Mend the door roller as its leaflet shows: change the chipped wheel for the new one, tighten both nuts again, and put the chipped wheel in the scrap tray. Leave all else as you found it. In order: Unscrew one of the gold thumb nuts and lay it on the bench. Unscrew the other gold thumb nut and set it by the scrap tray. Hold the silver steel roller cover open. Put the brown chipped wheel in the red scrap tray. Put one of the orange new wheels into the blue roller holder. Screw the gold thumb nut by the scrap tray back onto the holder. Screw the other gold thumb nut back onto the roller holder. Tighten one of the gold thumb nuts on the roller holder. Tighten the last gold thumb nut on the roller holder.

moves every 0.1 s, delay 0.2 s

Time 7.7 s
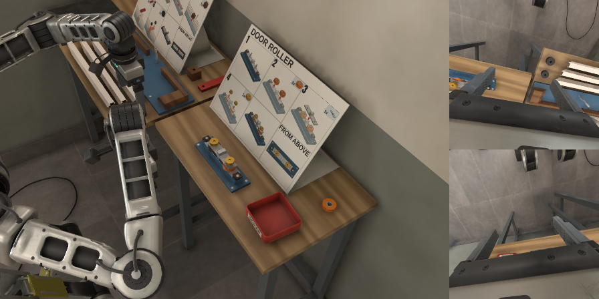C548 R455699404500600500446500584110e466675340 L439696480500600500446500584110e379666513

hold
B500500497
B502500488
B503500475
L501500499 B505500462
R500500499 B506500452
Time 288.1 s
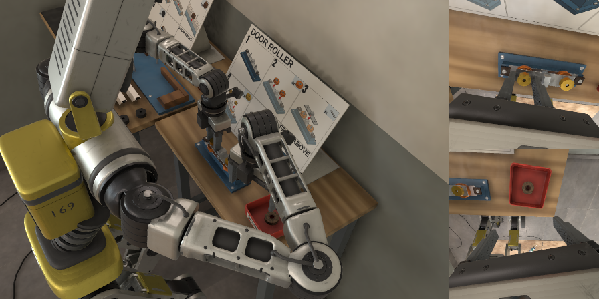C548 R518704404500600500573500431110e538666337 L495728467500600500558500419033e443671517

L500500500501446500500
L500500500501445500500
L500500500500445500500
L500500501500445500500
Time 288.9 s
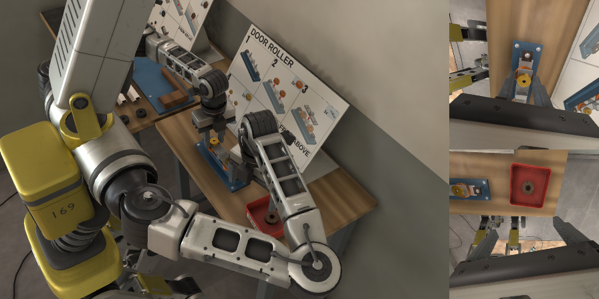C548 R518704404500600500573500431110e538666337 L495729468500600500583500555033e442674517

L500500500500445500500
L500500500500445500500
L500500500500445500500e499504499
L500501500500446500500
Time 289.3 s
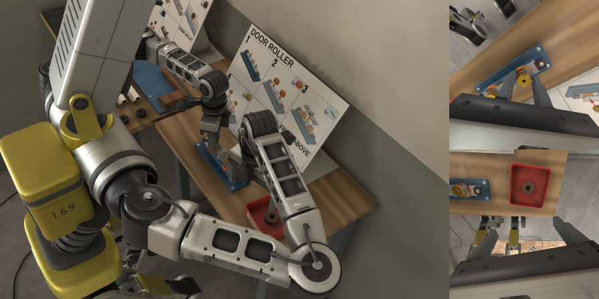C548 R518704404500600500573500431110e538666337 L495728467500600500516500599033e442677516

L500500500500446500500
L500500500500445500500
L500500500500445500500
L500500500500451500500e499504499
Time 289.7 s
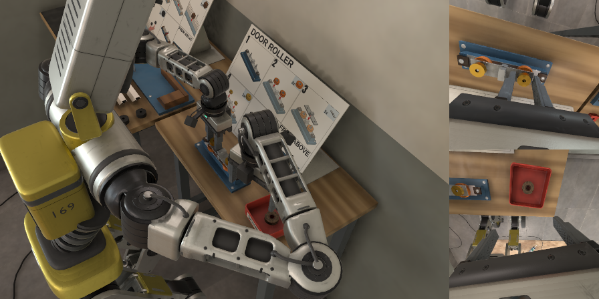C548 R518704404499600500573500431110e538666337 L495728467500600500430500572033e442681516

L500500500500461500500
L500500501500474500500
L500500500500488500500
hold
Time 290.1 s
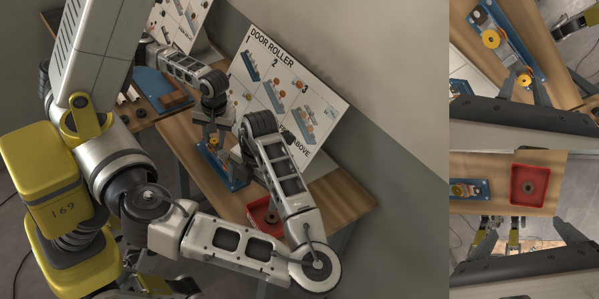C548 R518704404500600500573500431110e538666337 L495728467500600500403500523033e442682515

hold
hold
L500500500500501500487
hold
hold
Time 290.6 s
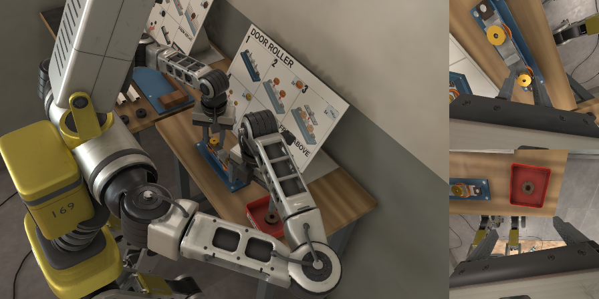C548 R518704404499600500573500431110e538666337 L495728467500600500402500518032e442683515

hold
L500501500500500500495
hold
L500501500500507500500
L500501500500519500500
L500501500500533500500
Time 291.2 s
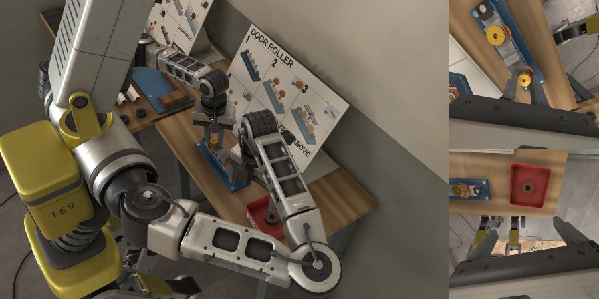C548 R518704404500600500573500431110e538666337 L495728467500600500402500522024e442682515

L500501500500545500500
L500501500500552500500
L500501500500555500500e501491503
L500501500500555500500
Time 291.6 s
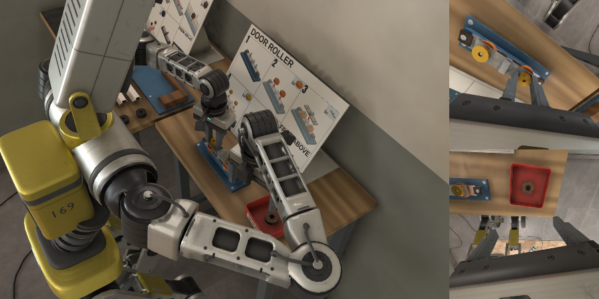C548 R518704404500600500573500431110e538666337 L495728467500600500427500568024e442681515

L500501500500555500500
L500501500500555500500
L500501501500555500500
L500501501500555500500e500492502
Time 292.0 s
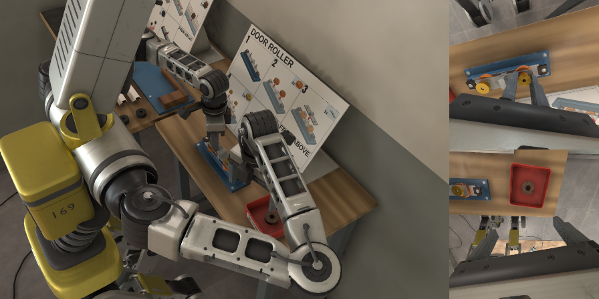C548 R518704404500600500573500431110e538666337 L495728467500600500501500600024e442678516

L500501501500554500500
L500501501500554500500
L499501501500555500500
L499501501500555500500
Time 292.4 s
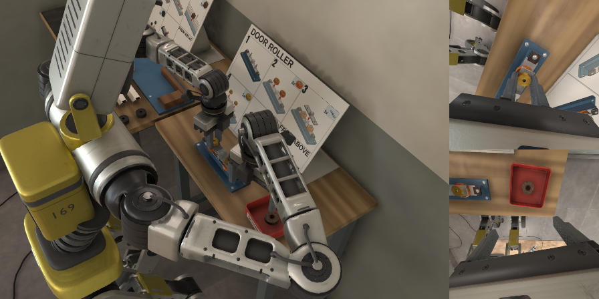C548 R518704404500600500573500431110e538666337 L495728467500600500581500559024e443675517

L499501501500555500500e500493501
L499501501500555500500
L500501501500554500500
L500501501500554500500
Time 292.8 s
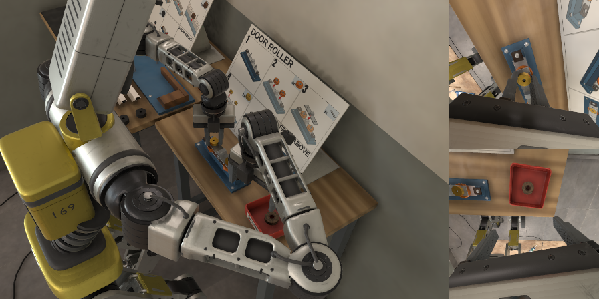C548 R518704404500600500573500431110e538666337 L495729467500600500598500480024e443672517

L500501501500555500500
L500501501501550500500
L500501500501539500500e501494500
L500501500500525500500
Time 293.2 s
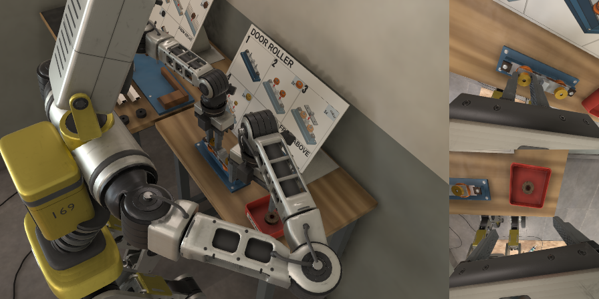C548 R518704404500600500573500431110e538666337 L495729467500600500554500416024e443671517

L500501500500511500500
L500501500500503500500
hold
hold
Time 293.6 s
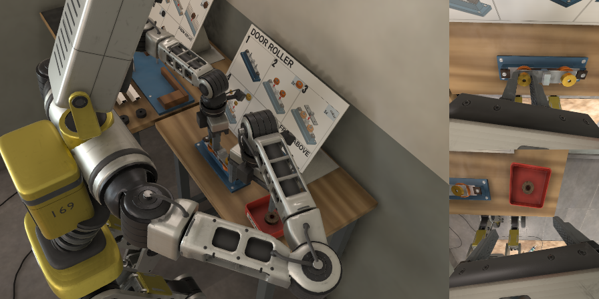C548 R518704404499600500573500431110e538666337 L495729467500600500534500406024e443670517

L500500500
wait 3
L500500500500500500515
L500500500500500500509
L500500501
hold
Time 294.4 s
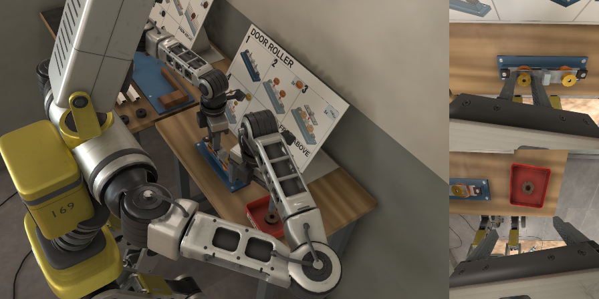C548 R518704404500600500573500431110e538666337 L495729467500600500533500406033e443670517

L500500500500495500500
L500500500500483500500
L500500500500470500500
L500500500500457500500
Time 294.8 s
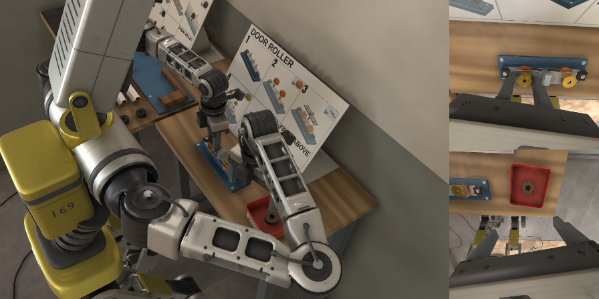C548 R518704404500600500573500431110e538666337 L495729468500600500544500410033e443670517

L500500499500449500500
L500500499500446500500
L500500500500445500500e500502499
L500501500500445500500
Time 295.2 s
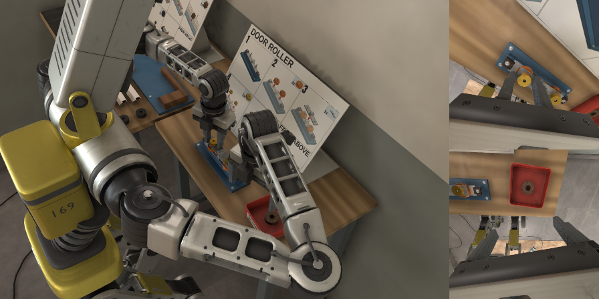C548 R518704404500600500573500431110e538666337 L495728467500600500592500462033e443673517

L500501500500445500500
L500500500500446500500
L500499500500446500500e500503500
L500500499500445500500
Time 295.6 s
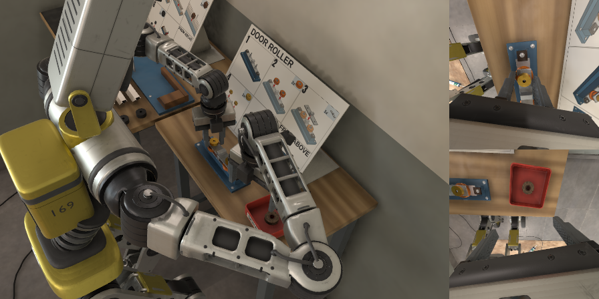C548 R518704404500600500573500431110e538665337 L495729467500600500591500542033e442675517

L500500500500445500500
L500500500500445500500
L500500500500445500500
L500500500500445500500e499505499
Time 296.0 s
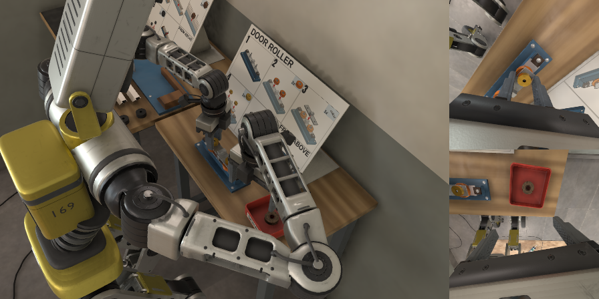C548 R518704404499600500573500431110e538666337 L495729467500600500540500592033e442676516

L500500500500446500500
L500501500500446500500
L500501500500445500500
L500500500500445500500e499505499
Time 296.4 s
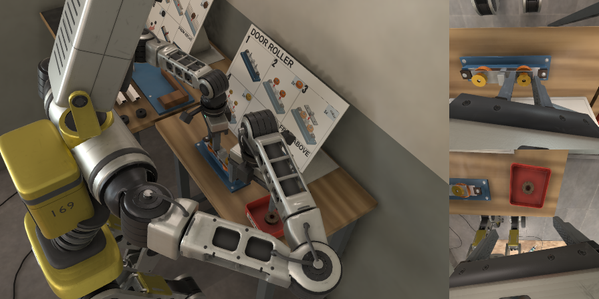C548 R518704404500600500573500431110e538666337 L495729467500600500459500591033e442679516

L500499500500449500500
L500500500500459500500
L499501500500471500500
L499500500500486500500
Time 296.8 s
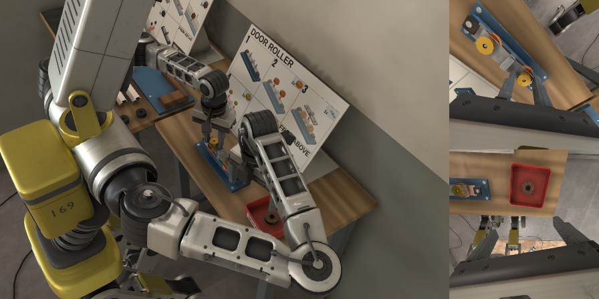C548 R518704404500600500573500431110e538666337 L495729467500600500405500530033e442683515

hold
hold
L500500500500500500487
hold
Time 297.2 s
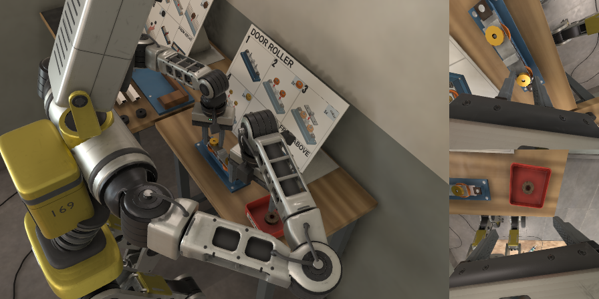C548 R518704404499600500573500431110e538666337 L495729467500600500402500518033e441683515

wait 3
L499500500500500500495
L499501500500501500500
L499501500500511500500
L499501500500523500500
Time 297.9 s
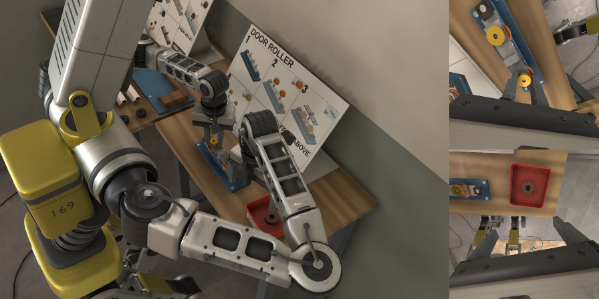C548 R518704404499600500573500431110e538666337 L495729467500600500402500518024e441683515

L499501500500537500500
L500501500500549500500e501491503
L500501500500554500500
L500501500500555500500
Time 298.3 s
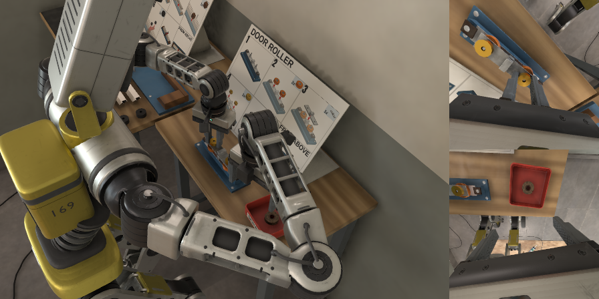C548 R518704404499600500573500431110e538666337 L495729467500600500424500565024e442681515

L500501500500555500500
L500501500500555500500
L500501500500555500500
L500501500500555500500e501492502
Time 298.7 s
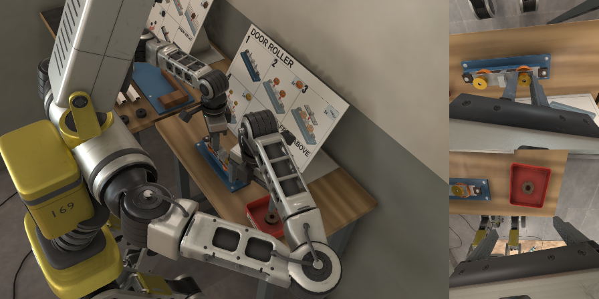C548 R518704404500600500573500431110e538666337 L495729467500600500486500599024e442679516

L500501500500554500500
L500501500500554500500
L500501500500555500500
L500501500500555500500
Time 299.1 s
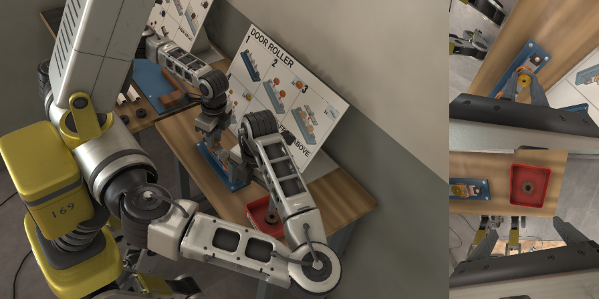C548 R518704404500600500573500431110e538666337 L495729467500600500571500570024e442675517

L500501500500555500500e501492501
L500500500500555500500
L500500500500555500500
L500500500500555500500
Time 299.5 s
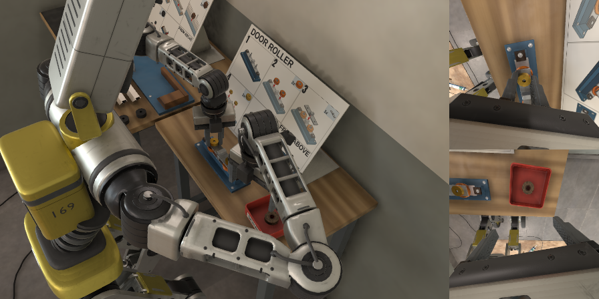C548 R518704404500600500573500431110e538666337 L495729467500600500600500505024e443673517

L500500500500555500500
L500500500500554500500
L500500500500546500500
L500500500500536500500e501494500
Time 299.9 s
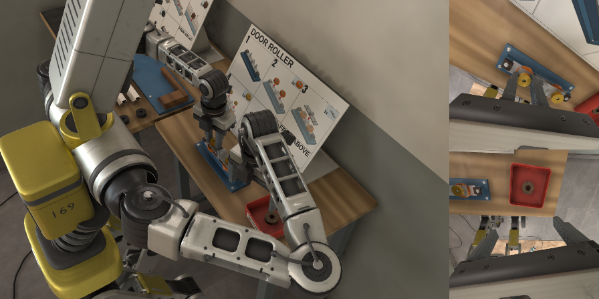C548 R518704404500600500573500431110e538666337 L495729467500600500571500430024e443672517

L500500500500521500500
L500500500500508500500
hold
hold
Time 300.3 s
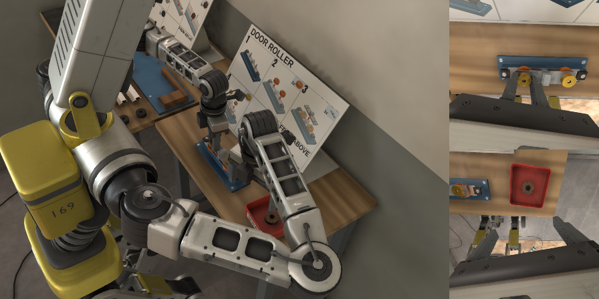C548 R518704404500600500573500431110e538666337 L495729467500600500534500406024e443670517

L499500500500500500514
L499500500500500500509
hold
hold
